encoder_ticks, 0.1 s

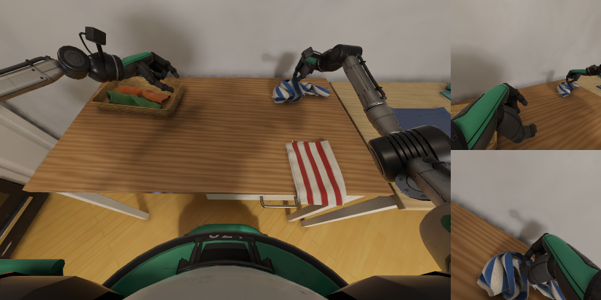R joints 60 30 -30 54 49 -50 4, 732 -307 916, 19 17 -97, 98 0 19, 0, tips 15 40 123, 16 54 124, 6 45 63, -10 43 56, -22 41 51. L joints 82 70 -83 103 117 -26 14, 554 166 1022, 1 -72 -70, -97 16 -18, 27, tips 15 -17 124, 15 -76 125, 6 -43 74, -10 -40 66, -22 -39 60. Torso joints 267. Base. Head 0 52. Camera 117 0 1307, 53 0 -85, 0 -100 0
2727,2390,1706,2665,2603,1481,2093,0,15,40,123,16,54,124,6,45,63,-10,43,56,-22,41,51,2982,2842,1100,3216,3382,1747,2202,27,15,-17,124,15,-76,125,6,-43,74,-10,-40,66,-22,-39,60,267,0,0,2048,2047,2639

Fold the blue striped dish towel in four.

2730,2414,1694,2728,2597,1449,2140,0,17,53,118,19,42,119,6,45,63,-10,44,56,-21,41,51,2984,2843,1100,3217,3380,1746,2206,27,15,-17,124,15,-76,125,6,-43,74,-10,-40,66,-21,-39,59,266,0,0,2048,2048,2638
